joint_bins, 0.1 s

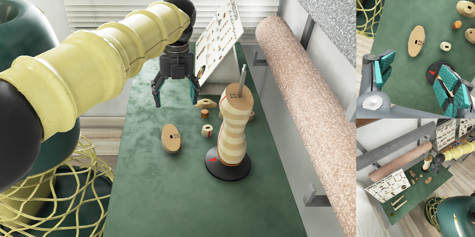R joints 126 31 76 121 121 79 -27, 533 19 208, -1 3 -100, 94 35 0, 85. Torso joints 406. Base. Camera 678 -607 698, -16 73 -66, 98 22 1

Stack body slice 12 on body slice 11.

124 124 124 132 121 122 132 193 130 128 128 128
